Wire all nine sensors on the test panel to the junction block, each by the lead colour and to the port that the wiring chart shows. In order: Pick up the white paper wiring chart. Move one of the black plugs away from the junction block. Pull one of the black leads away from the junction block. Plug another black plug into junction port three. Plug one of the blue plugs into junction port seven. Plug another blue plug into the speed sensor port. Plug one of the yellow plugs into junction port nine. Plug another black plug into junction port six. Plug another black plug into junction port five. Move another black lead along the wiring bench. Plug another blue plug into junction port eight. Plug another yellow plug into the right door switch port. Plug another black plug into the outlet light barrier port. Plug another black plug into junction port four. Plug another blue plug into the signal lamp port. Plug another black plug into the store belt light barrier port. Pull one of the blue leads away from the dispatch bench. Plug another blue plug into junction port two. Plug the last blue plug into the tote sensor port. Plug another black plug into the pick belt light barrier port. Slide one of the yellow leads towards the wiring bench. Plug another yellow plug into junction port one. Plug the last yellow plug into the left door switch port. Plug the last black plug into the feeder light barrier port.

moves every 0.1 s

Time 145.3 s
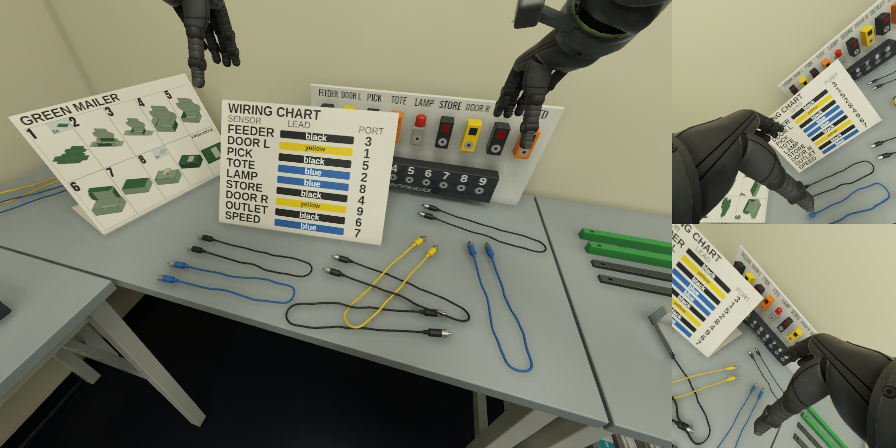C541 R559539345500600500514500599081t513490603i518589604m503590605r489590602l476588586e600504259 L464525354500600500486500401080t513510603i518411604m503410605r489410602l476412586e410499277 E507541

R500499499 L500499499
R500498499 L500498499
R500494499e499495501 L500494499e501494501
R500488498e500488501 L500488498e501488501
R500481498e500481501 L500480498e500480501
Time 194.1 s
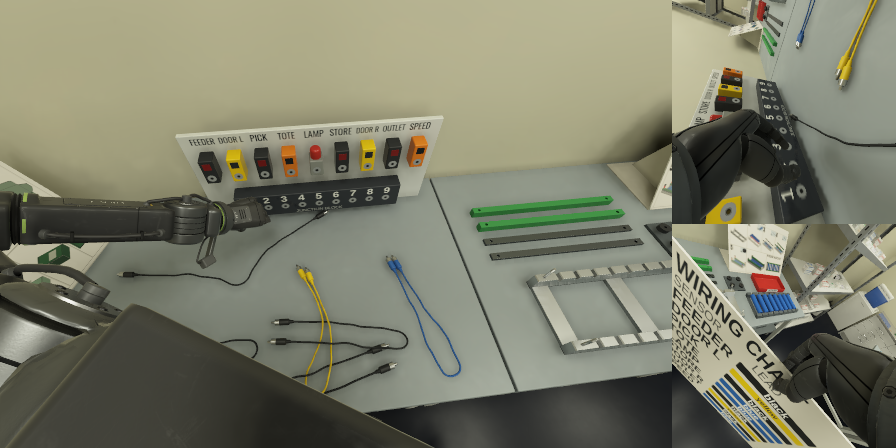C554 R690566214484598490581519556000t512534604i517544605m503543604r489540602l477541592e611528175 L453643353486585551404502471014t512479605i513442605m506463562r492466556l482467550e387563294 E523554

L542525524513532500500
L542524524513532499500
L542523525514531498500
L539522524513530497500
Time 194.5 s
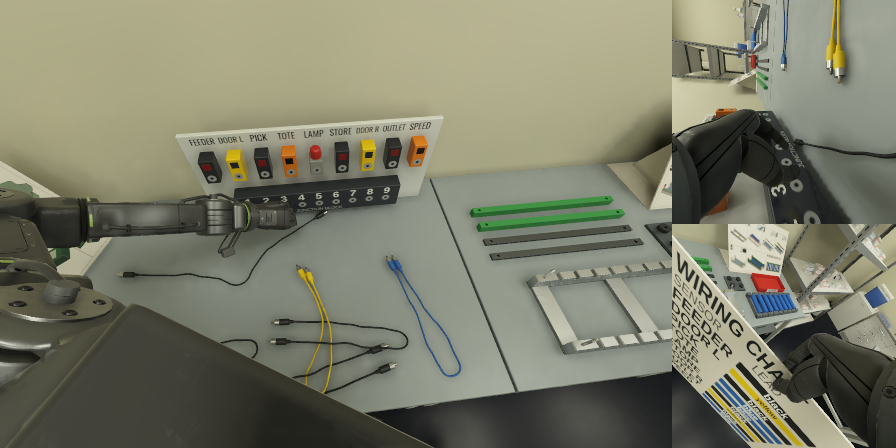C554 R690566214484598490581519556000t512534604i517544605m503543604r489540602l477541592e611528175 L471653363511575565401503513014t512479605i513442605m506463562r492466556l482467550e396575303 E523554

L532518520511525497500
L524514515508520498500
L514508508
hold
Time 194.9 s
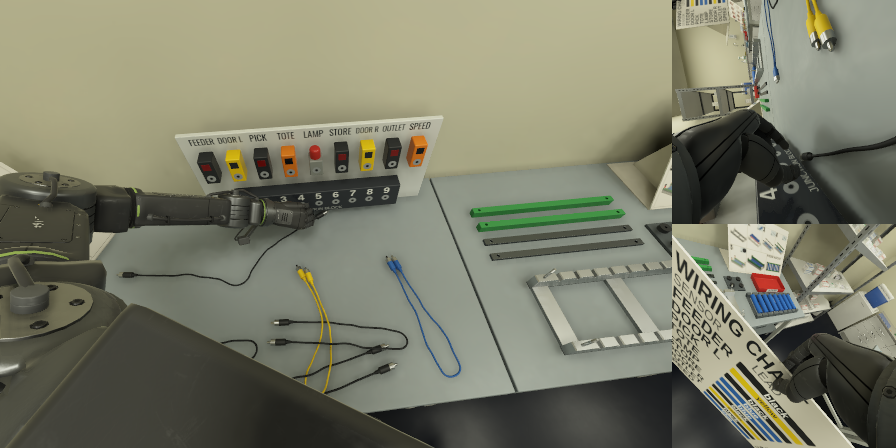C554 R689566214484598490581519556000t512534604i517544605m503543604r489540602l477541592e611528175 L481658369530567568408503538014t512479605i513442605m506463562r492466556l482467550e406579311 E523554

hold
L498500499500501500500
hold
hold
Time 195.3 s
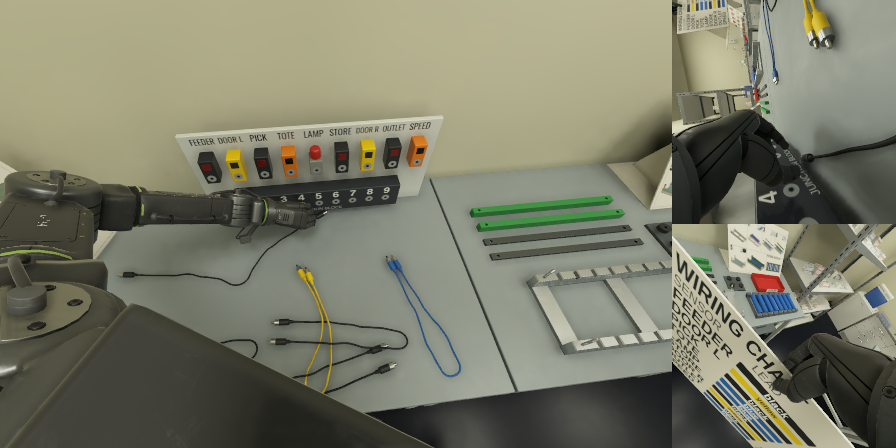C554 R690566214484598490581519556000t512534604i517544605m503543604r489540602l477541592e611528175 L481658369531567568408503539014t512479605i513442605m506463562r492466556l482467550e407579312 E523554

hold
Rt499529484r502494497 L500507504
L500514507500501499500
L501521509500502499500
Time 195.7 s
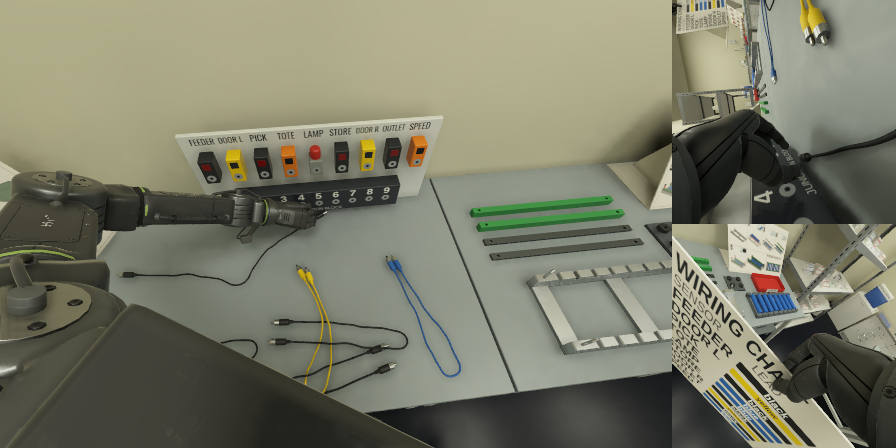C554 R690566214484598490581519556000t512533604i517544605m503543604r489540602l477541592e611528175 L482659370531567567408503540014t512479605i513442605m506463562r492466556l482467550e408580313 E523554

L500522508500502500500
L500520506
L499517503
L499511501
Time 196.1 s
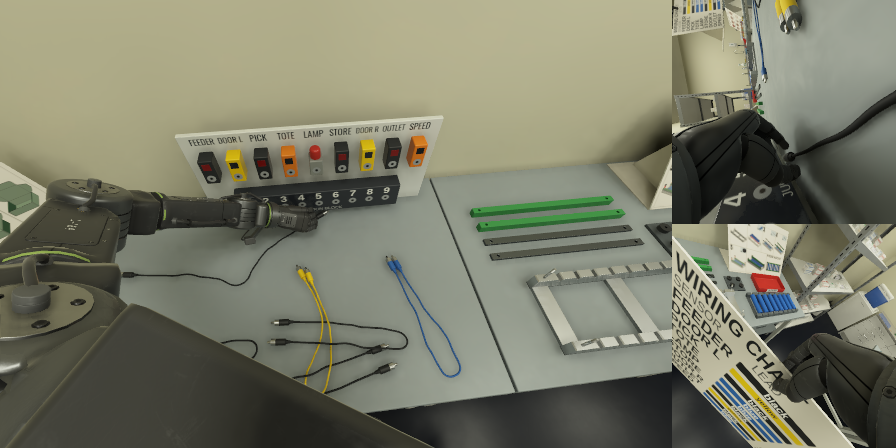C554 R689566214484598490581519556000t512533604i517543605m503543604r489540602l477541592e611528175 L482667372533567567409503542014t512479605i513442605m506463562r492466556l482467550e413585314 E523554

Rr502493496
L499501500
hold
Rr501495497
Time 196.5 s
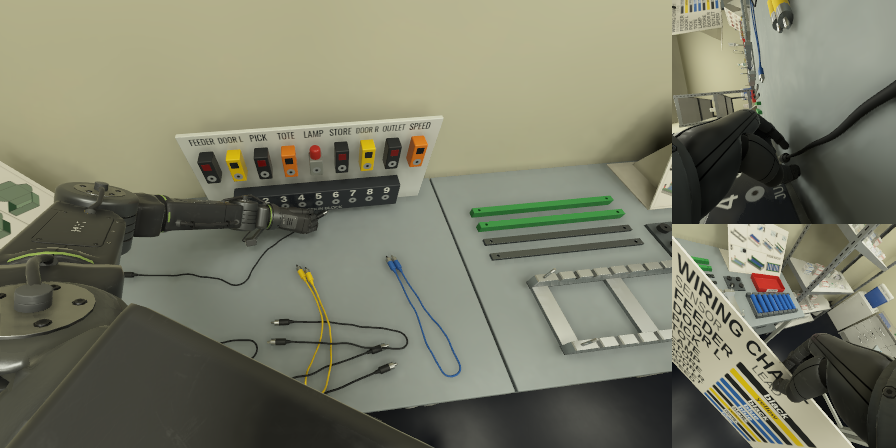C554 R689566214484598490581519556000t512533604i517544605m503543604r490540602l477541592e611528175 L482669373533567567409503541014t512479605i513442605m506463562r492466556l482467550e414586314 E523554

hold
Lt500494500i499504500
hold
Li500504500
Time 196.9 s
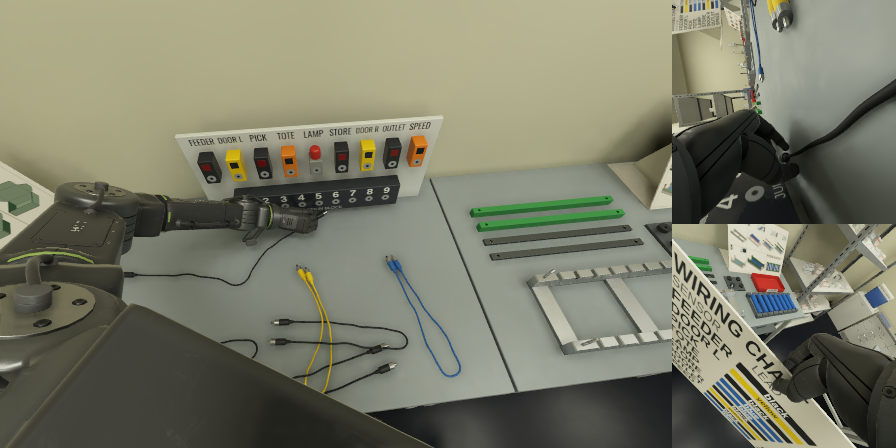C554 R689566214484598490581519556000t512533604i517543605m503543604r491540602l477541592e611528175 L482669373533567567409503541009t512476605i512445605m506463562r492466556l482467550e414586314 E523554

Lt501495500i501504500
Lt501495500i501504500
Li500504500
Ri498479488r500496497 Lt500495500i500504500
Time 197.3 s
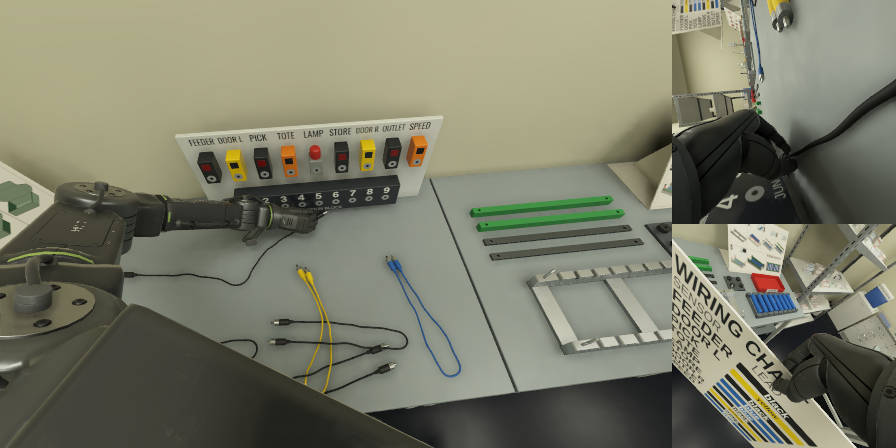C554 R689566214484598490581519556000t512533604i517543605m503543604r491540602l477541592e611528175 L482669373533567567409503541002t513470605i513449605m506463562r492466556l482467550e414586314 E523554

Lt500495500i500504500
Lt500495500i500504500
Lt500494500i500505500
Lt500494500i501506500
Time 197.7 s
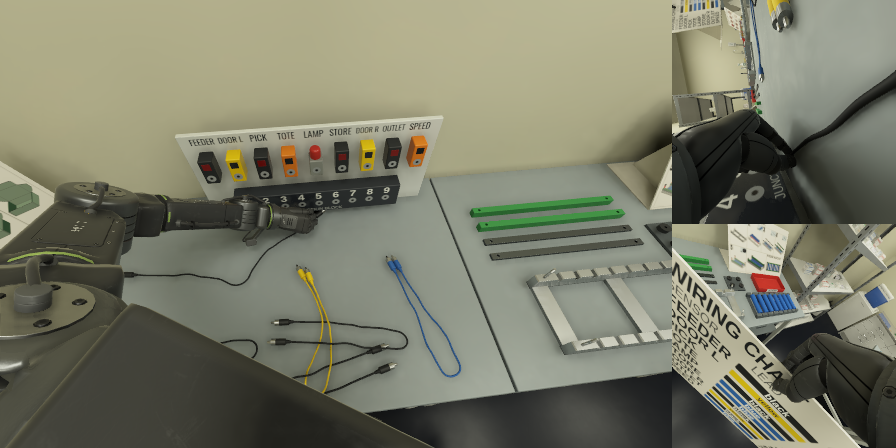C554 R689566214484598490581519556000t512533604i518543605m503543604r490541601l477541592e611528175 L482669373533567567409503541000t512467605i513452606m506463562r492466556l482467550e414586314 E523554

Lt500492499i501507499
Li501508498
Li501505498
Lt501488497i502510497m500501499r500500499l500500499
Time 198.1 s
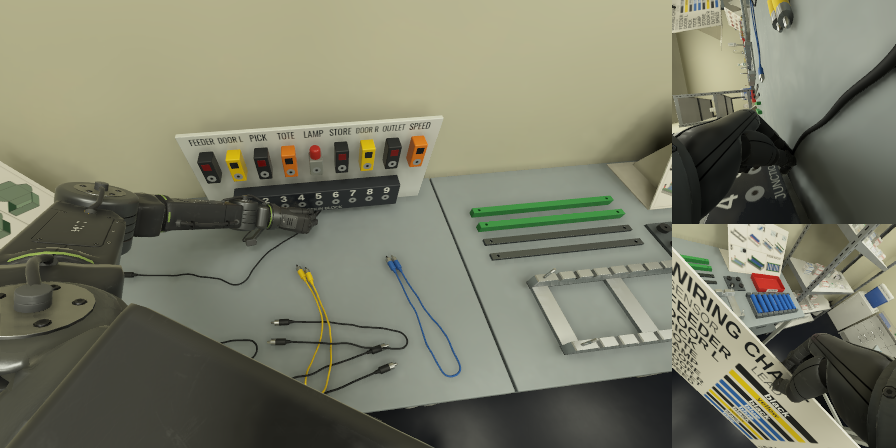C554 R689566214484598490581519556000t512533604i518543605m503543604r490541601l477541592e611528175 L482669373533567567409503541000t513466606i513453606m506463562r492466556l482467550e414586314 E523554

Lm500501498r500500497l500500498
Lm500500497
Lm500500497l501500498
Lr500500498l501499498
Rt500529484r500496498 Lm500500498
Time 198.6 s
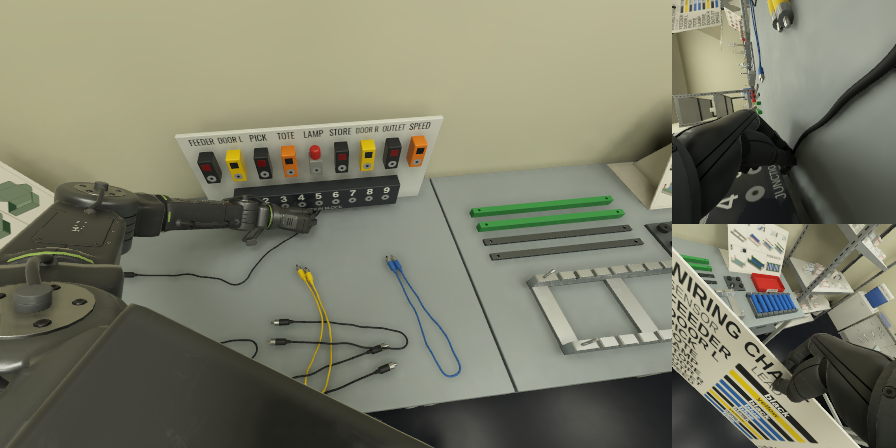C554 R689566214484598490581519556000t512533604i518543605m503543604r490541601l477541592e611528175 L482669373533567567409503541000t513466606i514454606m506463559r492466552l482467547e414586314 E523554

Lr500499498l500499499
hold
L498500498
L497500491500499500500
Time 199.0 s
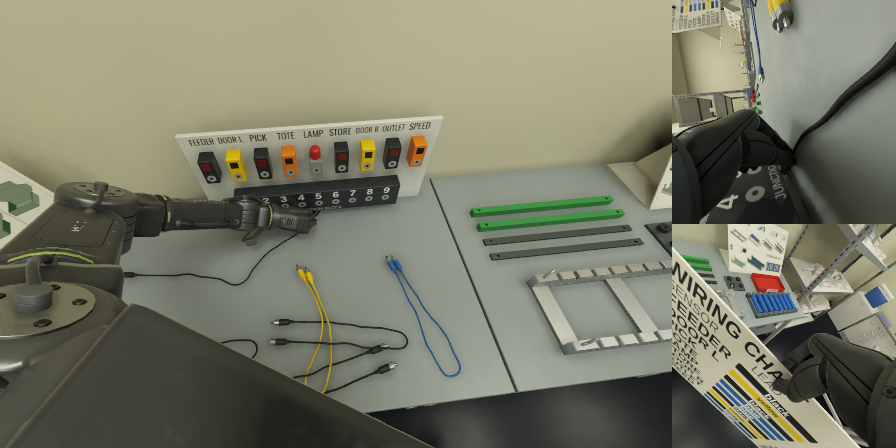C554 R689566214484598490581519556000t512533604i518543605m503543604r489541601l477541592e611528175 L482669373533567567409503541000t513466606i514454606m506463558r492465551l482466546e414586314 E523554

L496500483500497500500
L495500476500495499500
L495499473500494499500
L495499472500494499500t500487496i501510497m500500499
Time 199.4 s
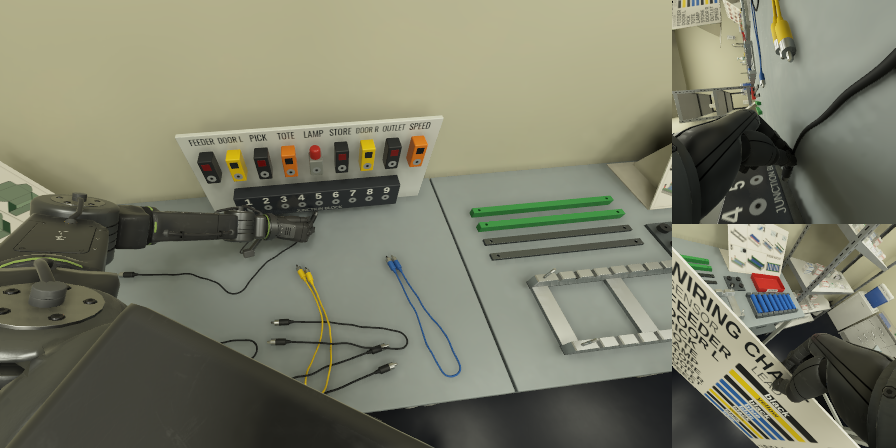C554 R689566214484598490581519556000t512533604i518543605m503543604r489541601l477541592e611528175 L481669365529567568407503536000t513466606i514454606m506463558r492465551l482466546e409587309 E523554

L495499472500494500500t500486496i501511497r500500499l500500499
L495499473500494500500t500488497i501509498
L495499475500495500500
L496499483t500495498i501504498m500501501r500500501l500500501
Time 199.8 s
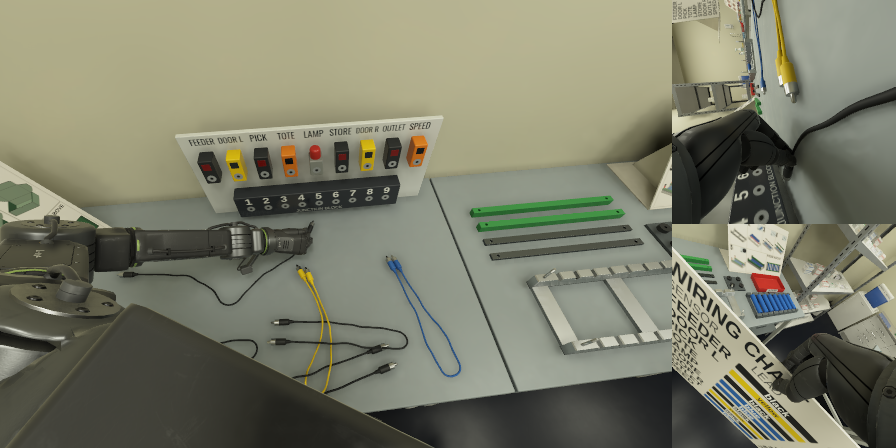C554 R690566214484598490581519556000t512533604i518543605m503543604r489541601l477541592e611528175 L479668356524567570405503530000t513466606i513454606m506463557r492465550l482466545e403589301 E523554

Lt500505500i500495500m500500502r500501502l501501502
Lt500512499i499489500m500500505r500502503l501502503
Lt500512498i499485500r500501503
Lt500510498i499488498
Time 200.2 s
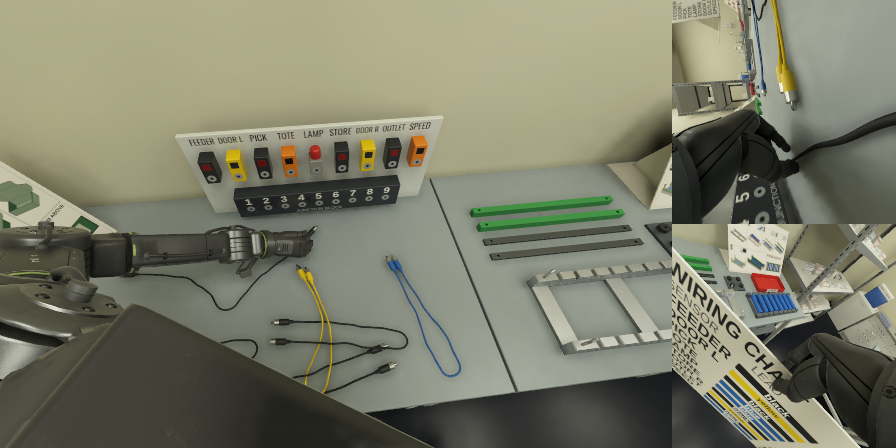C554 R690566214484598490581519556000t512533604i518543605m503543604r489541601l477541592e611528175 L479668355524567570404503529007t513475605i513446607m506463561r492467553l483468548e402590299 E523554

Lt500505499i500496499l500500501
Lt500501500r500500501
L498499500
L498493501l500499501
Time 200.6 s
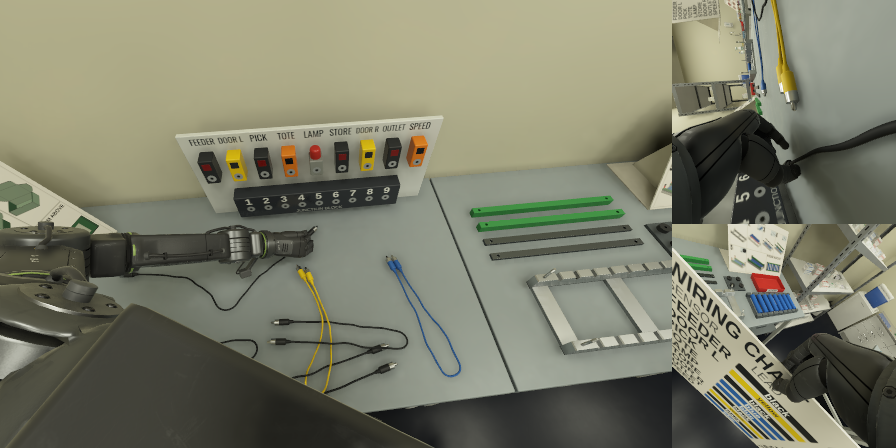C554 R690566214484598490581519556000t512533604i518543605m503543604r489541601l477541592e611528175 L479668355524567570404503529014t513479604i513442606m506463562r492467555l482468549e401590299 E523554

L498487503r500499501
L498481505
L498478506
Rt501530483m501493496 L498478506
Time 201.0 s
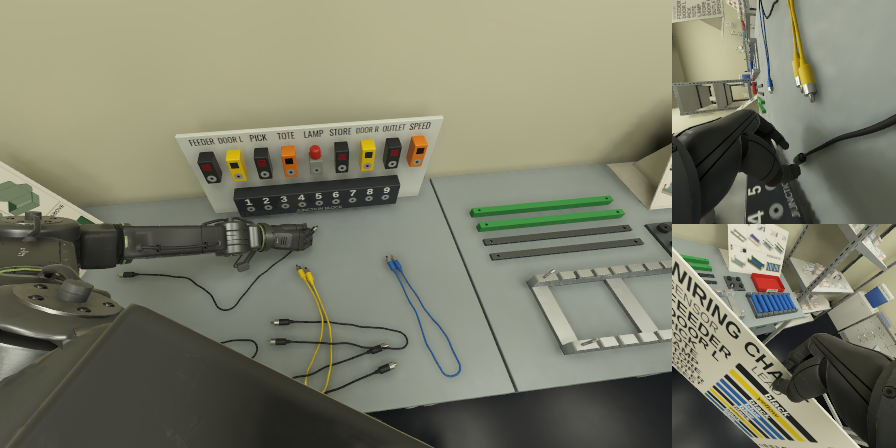C554 R690566214484598490581519556000t512533604i518543605m503543604r489541601l477541592e611528175 L479662357524567570404503529014t513479604i513442606m506463562r492466556l482467550e400586300 E523554

L498480505
L498487503
hold
hold
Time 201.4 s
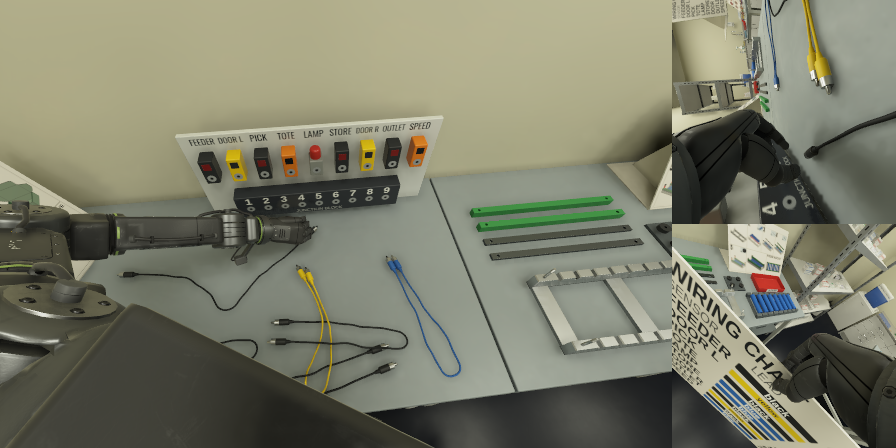C554 R690566214484598490581519556000t512533604i518543605m504543604r489541601l477541592e611528175 L479658358524567570404503529014t513479604i513442606m506463562r492466556l482467550e399582302 E523554

hold
L499500499
L502495497501502499500
L507486492503508498500
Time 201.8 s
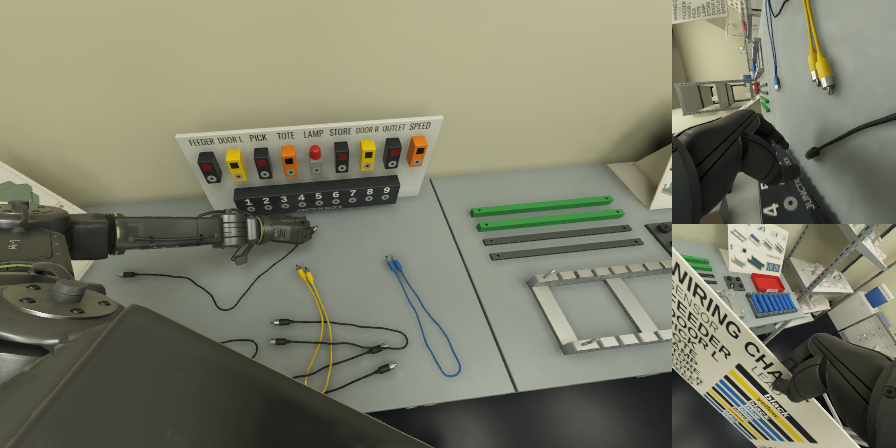C554 R690566214484598490581519556000t512533604i518543605m504543604r489541601l477541592e611528175 L479657358525567570405504531014t513479604i513442606m506463562r492466556l482467550e398582302 E523554

L512474482504516497500e495481506
L512466471503523498500e492470508
L507466460500527500500e490465506
L499473457498526502500
